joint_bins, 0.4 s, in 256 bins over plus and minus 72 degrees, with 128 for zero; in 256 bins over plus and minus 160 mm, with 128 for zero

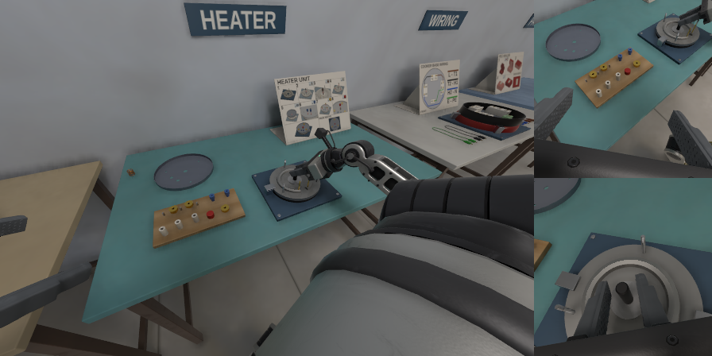R joints -37 43 43 119 -110 55 -17, 375 -458 879, 76 12 -64, 15 -99 0, 30. L joints 48 45 -28 141 -103 79 4, 356 64 1062, 38 -70 -60, -92 -36 -17, 110. Torso joints 381. Base. Head -43 41. Camera 101 -58 1262, 54 -52 -66, -69 -73 0

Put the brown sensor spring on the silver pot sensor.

129 136 143 135 135 143 139 76 128 128 128 128 128 128 128 255 128 128 128 128 128 128
